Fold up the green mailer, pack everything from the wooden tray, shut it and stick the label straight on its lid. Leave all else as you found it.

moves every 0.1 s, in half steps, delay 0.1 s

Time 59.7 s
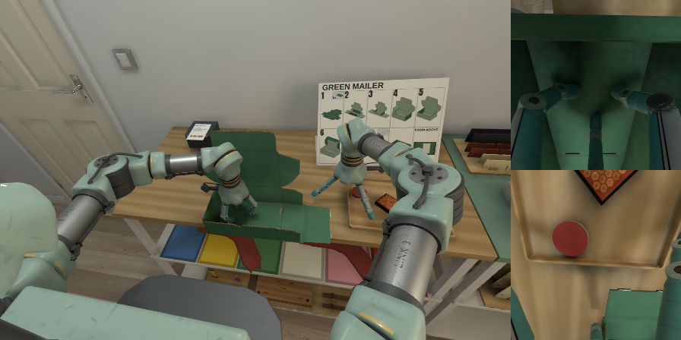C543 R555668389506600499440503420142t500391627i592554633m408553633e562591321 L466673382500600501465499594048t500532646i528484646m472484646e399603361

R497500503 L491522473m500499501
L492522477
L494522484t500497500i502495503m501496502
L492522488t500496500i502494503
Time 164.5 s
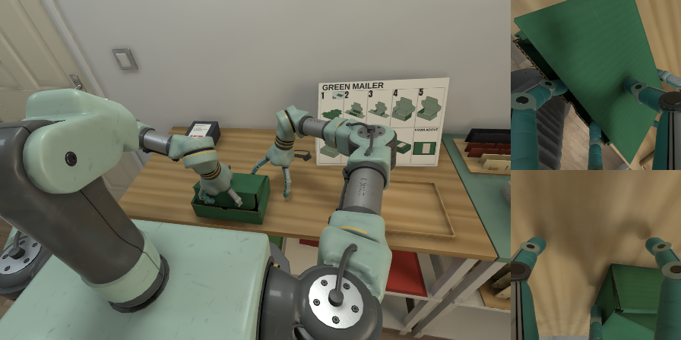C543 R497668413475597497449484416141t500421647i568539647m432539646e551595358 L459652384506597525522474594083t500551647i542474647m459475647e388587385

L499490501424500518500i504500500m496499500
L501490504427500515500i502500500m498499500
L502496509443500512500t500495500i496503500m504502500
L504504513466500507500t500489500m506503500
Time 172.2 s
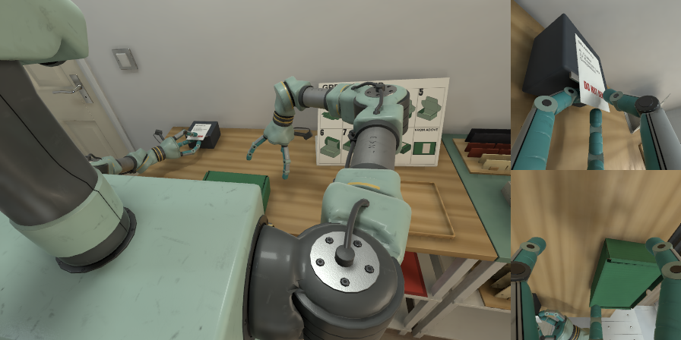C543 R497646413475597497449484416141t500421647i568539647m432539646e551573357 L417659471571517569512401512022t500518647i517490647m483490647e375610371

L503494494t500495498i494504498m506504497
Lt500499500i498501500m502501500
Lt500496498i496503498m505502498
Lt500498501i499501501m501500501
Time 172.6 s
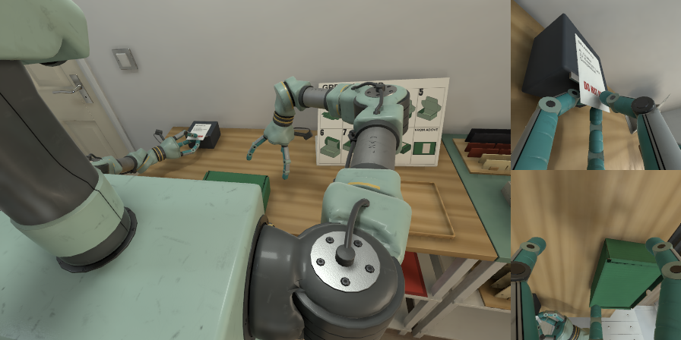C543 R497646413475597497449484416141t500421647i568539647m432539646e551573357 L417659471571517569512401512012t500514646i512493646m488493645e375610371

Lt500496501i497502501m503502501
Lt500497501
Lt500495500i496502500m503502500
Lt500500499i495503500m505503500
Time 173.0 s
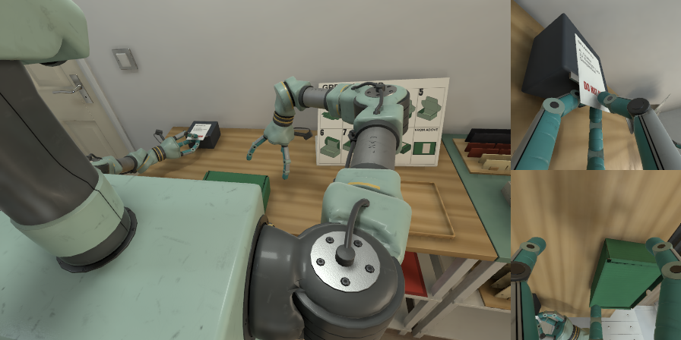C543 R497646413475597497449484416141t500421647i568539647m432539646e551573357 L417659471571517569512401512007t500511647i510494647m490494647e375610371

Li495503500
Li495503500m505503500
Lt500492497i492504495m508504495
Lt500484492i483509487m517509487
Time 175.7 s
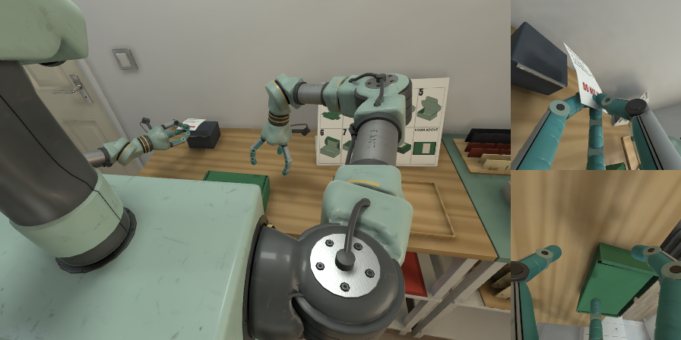C543 R498643409485599498459491409102t500443647i551530647m448530647e551568358 L419636454571517569512402513000t500508646i505497646m495497646e344596357

R502494490502494496500t500505500i496498500m504497500 L562500416
R502492490502494496500t500505500i496497500m504497500 L559498419
R503492492502496496500t500504500i496497500m504497500 L554494420500502500500
R502492490502494496500t500501500i496497500m505498500 L549492423
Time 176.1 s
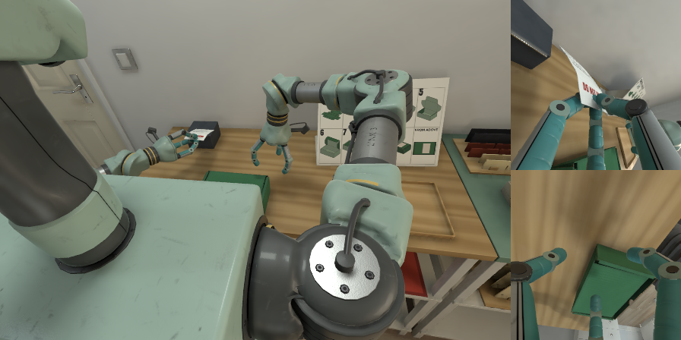C543 R498642408488599498462493408088t500449647i546527647m454526647e551566358 L429636438571517568512401512000t500508646i505497646m495497646e342612345

R502492490502494496500t500504500i496498500m505498500 L553490416
R502492490502492496500t500507500i494497500m506497500 L559490405503502500500e543590431
R502492487503492494500t500505500i496498500 L560494396e554596420
R502490487502492493500t500507500i494497500m506496500 L555500395e563594412
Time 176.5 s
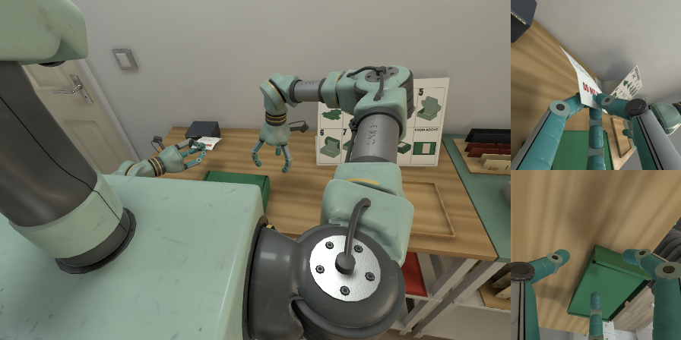C543 R498641407491600498466495406077t500454647i541524647m460523647e551564358 L439635422572517567512402512000t500508646i505497646m495497646e347628332

R502492487502492493500t500505500i491495500 L551508399e571588405
R502492487502492493500t500507500i494496500m506496500 L549514403e578578404
R502494487503492494500t500505500i491494500m509495500 L549516414e582566409
R503492489502492496500t500507500i494496500m506497500 L547516427500502500500e583554419
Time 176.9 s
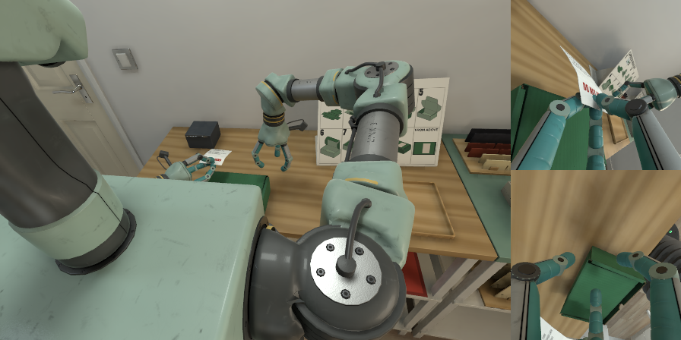C543 R499640405495600499471498404062t500461647i533519647m466520647e550562358 L449637403572517567512401512000t500508646i505497646m495497646e360645314

R503490489500492494500t500509500i493496500m507496500 L546514441e579544433
R502490490502492493500t500509498i491495497m508495497 L546514452e575534445
R500492492502494496500t500502500i498499500m501499500 L534508469
R500494494501496499500t500502499i497499499m502499499
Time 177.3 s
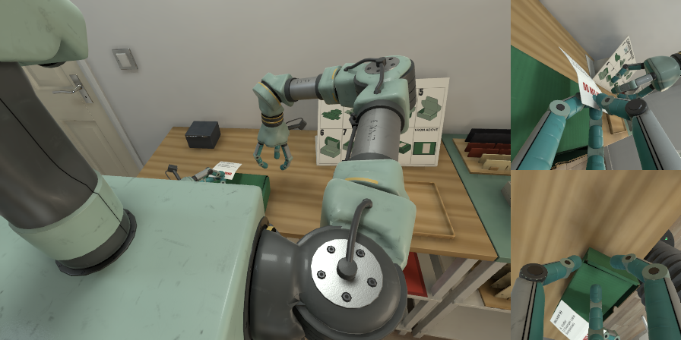C543 R499639403499600500476500403042t500471647i525514646m474515646e550560358 L458640391573517567512401512000t500508646i505497646m495497646e375654299

R500498497t500509497i490494496m510494496 L505498493
Rt500502501i499500501m502499501 L500498497
Rt500505499i493496498m506496499
Rt500496502i505503503m496502503
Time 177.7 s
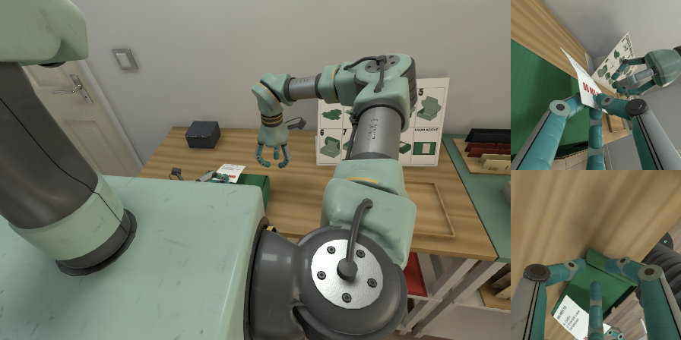C543 R499638403500600500478500402028t500477645i518510644m481511644e550559358 L460641389573517567512401512000t500508646i505497646m495497646e378655297

Rt500498501
L499498499
L499500499
hold
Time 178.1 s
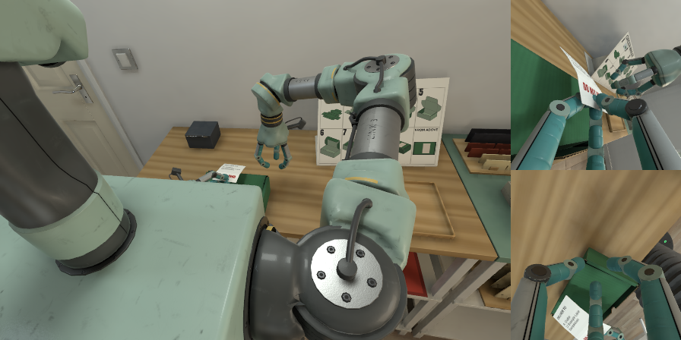C543 R499638403499600500478500402035t500474647i522513647m478513647e550559358 L460641389573517566512401512000t500508646i505497646m495497646e377655297

hold
hold
R464502503501500499500 L499502493490498498500
R427508510504500499500 L498508489480498499500
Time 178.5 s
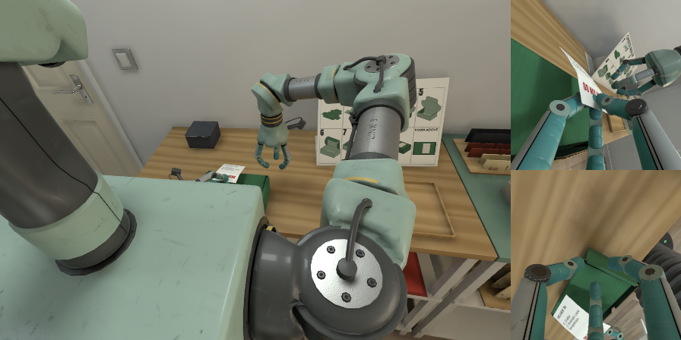C543 R499638403499600500478500402036t500474647i523513647m477513647e550559358 L459641389573517567512401512000t500508646i505497646m495497646e377655297

R405510514504500499500 L496512487475498499500
R404510517504500499500 L496514493473498500500
R406514516507500499500 L499518496476498500500
R406520513507500499500 L501522499480500502500
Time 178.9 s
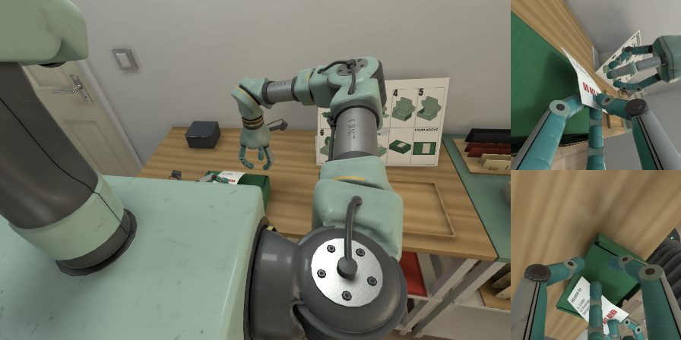C543 R484640406500600502478502403036t500474647i523513647m477513647e537562363 L459644388572526564512404526000t500508646i505497646m495497646e379655297

R409526510510500499500 L500526497487500504500
R416534506510500499500 L499524496
R448546502 L499516493497500500500
R480550499
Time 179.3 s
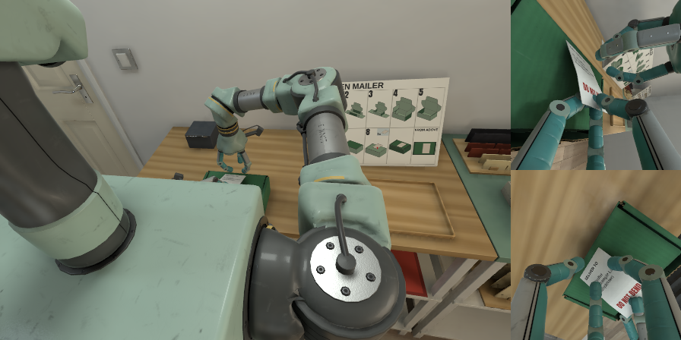C543 R466646409502600507478508403036t500474647i523513647m477513647e521566366 L459649387571533562513407535000t500508646i505497646m495497646e379656298

R501546499
R504534499
R504518499
hold
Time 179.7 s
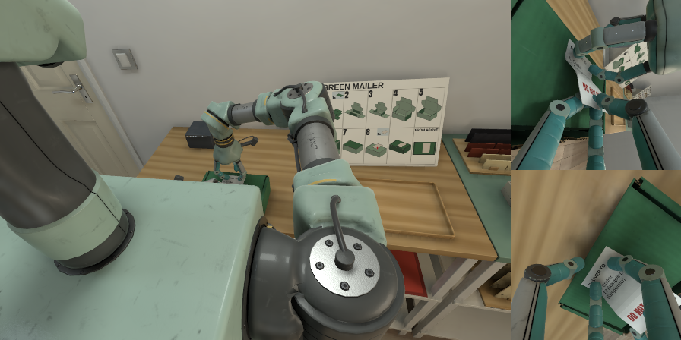C543 R464654409502600509478509403036t500474647i523513647m477513646e518573366 L458650387571533561512407536000t500508646i505497646m495497646e379656297

hold
hold
Lt500490494i487508491m513507491
R503508497 L503496494t500499500i499500500m501500500
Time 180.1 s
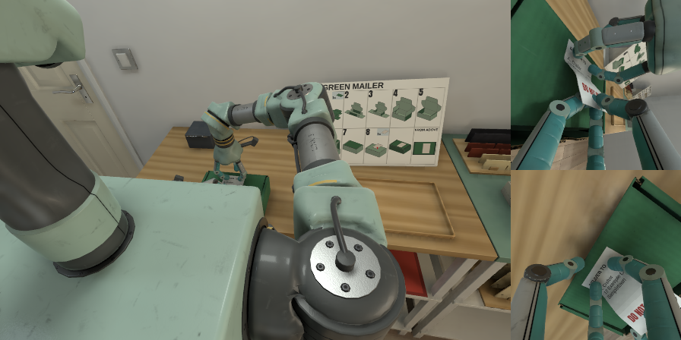C543 R464654409501600509478509403036t500474647i523513646m477513646e518573366 L458650387572533561512407536000t500508646i505497646m495497646e379656297

L503494492t500502500i501499500m499499500
L502492487t500503500i502499500m498499500
Rm500501501 L499490482t500503499i502499499m497499499
Ri500500501 L497488476t500508500i507497499m492496500
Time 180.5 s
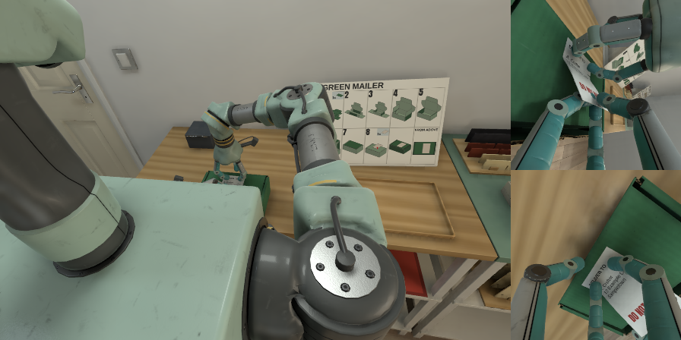C543 R464654409501600508478509403036t500474647i523513646m477513646e517573366 L459650386572533561512407536003t500510646i508494647m493495646e379656296

L493486469t500508500i508496497m490495500
L489484464t500507501i506497497e503500470
Ri501498501m499499501 L483484464i502499497e499498469
Ri502498501 L480486469i498502497m498499501e491496473
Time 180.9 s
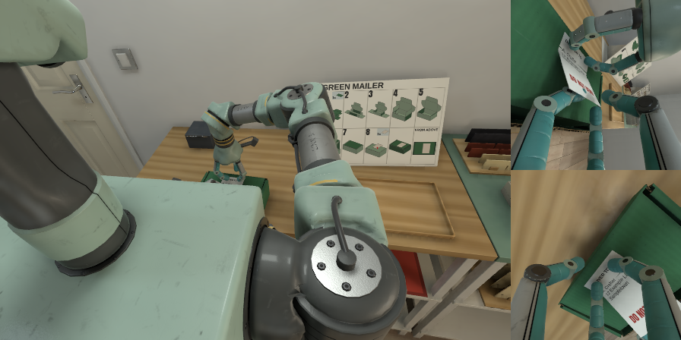C543 R463654409501600508478508403036t500474647i521514646m478515646e517573366 L458648381572533561512407536025t500518646i522487648m485491646e379655292

Ri503497501 L484488479i493505496e486494485
Ri504498501m498498501 Li490506495e492496494
Ri503499501 Li491505496
Li494503498
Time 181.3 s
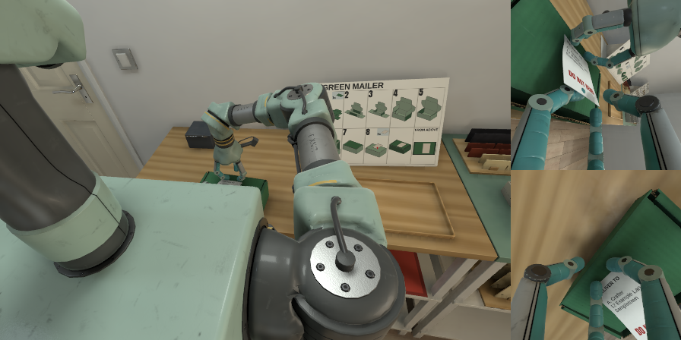C543 R464655409501600508478508403034t500474647i521513646m479513646e518573366 L455646377572533561512407536026t500520647i520489645m483490647e377655288

Ri504500501m497500501 Li496501500
Li498500501
Ri505500502 Li500500502
Rm496500502 L503500500i501500502
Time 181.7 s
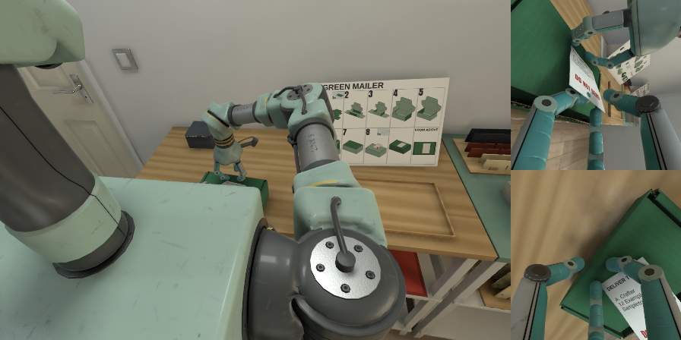C543 R463655409501600508478509403034t500474647i521512646m479513646e517573366 L455646377572533561512407536022t500520647i514491644m483490647e377655288

Li501499502
Ri506501502 Li501499501
Rm495500502 Li501499501
Li501499501
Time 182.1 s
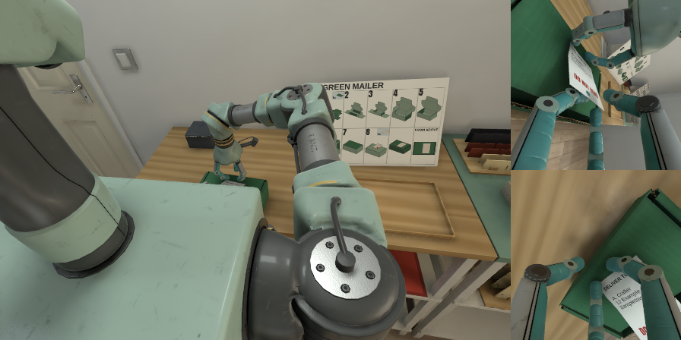C543 R463655409501600509478509403034t500474647i521512646m479513646e517573366 L455646378572533561512407536023t500520647i516491646m483490647e377655288

Rm495501502 Li502499501
Ri507501502m494501502
hold
Li501500500
